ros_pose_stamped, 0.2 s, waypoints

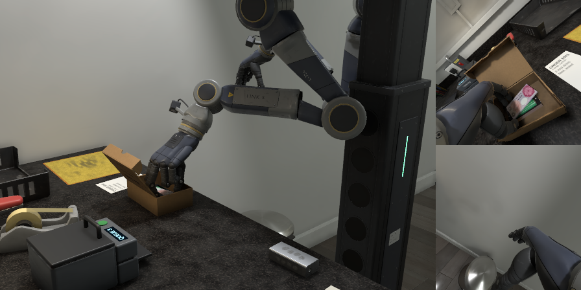R 439 -96 158, 0 0 -100, 100 0 0, 96, tips 15 -12 123, 21 106 124, 4 106 125, -13 107 122, -28 104 102. L 158 431 36, 0 1 -100, 1 -100 -1, 39, tips 15 -21 124, 24 -78 125, 6 -72 125, -10 -40 66, -21 -39 60. Camera -704 1002 485, 73 -61 -31, -64 -77 0
right_pose: {position: {x: 0.4392, y: -0.0960, z: 0.1581}, orientation: {x: -0.707, y: -0.707, z: 0.001, w: 0.001}}
right_gripper: {position: 0.0960}
right_thumb: {thumb_x: 0.0150, thumb_y: -0.0120, thumb_z: 0.1231}
right_index: {index_x: 0.0211, index_y: 0.1056, index_z: 0.1242}
right_middle: {middle_x: 0.0040, middle_y: 0.1063, middle_z: 0.1253}
right_ring: {ring_x: -0.0125, ring_y: 0.1067, ring_z: 0.1216}
right_little: {little_x: -0.0281, little_y: 0.1044, little_z: 0.1022}
left_pose: {position: {x: 0.1578, y: 0.4306, z: 0.0362}, orientation: {x: -1.000, y: -0.003, z: -0.002, w: 0.004}}
left_gripper: {position: 0.0393}
left_thumb: {thumb_x: 0.0153, thumb_y: -0.0210, thumb_z: 0.1239}
left_index: {index_x: 0.0236, index_y: -0.0784, index_z: 0.1253}
left_middle: {middle_x: 0.0063, middle_y: -0.0722, middle_z: 0.1248}
left_ring: {ring_x: -0.0097, ring_y: -0.0400, ring_z: 0.0658}
left_little: {little_x: -0.0210, little_y: -0.0392, little_z: 0.0595}

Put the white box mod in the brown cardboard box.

right_pose: {position: {x: 0.4394, y: -0.0956, z: 0.1581}, orientation: {x: -0.707, y: -0.707, z: 0.001, w: 0.000}}
left_pose: {position: {x: 0.1578, y: 0.4305, z: 0.0321}, orientation: {x: -1.000, y: 0.000, z: -0.001, w: 0.002}}
left_gripper: {position: 0.0714}
left_thumb: {thumb_x: 0.0150, thumb_y: 0.0000, thumb_z: 0.1229}
left_index: {index_x: 0.0235, index_y: -0.0785, index_z: 0.1252}
left_middle: {middle_x: 0.0071, middle_y: -0.0955, middle_z: 0.1251}
left_ring: {ring_x: -0.0097, ring_y: -0.0401, ring_z: 0.0652}
left_little: {little_x: -0.0216, little_y: -0.0392, little_z: 0.0598}
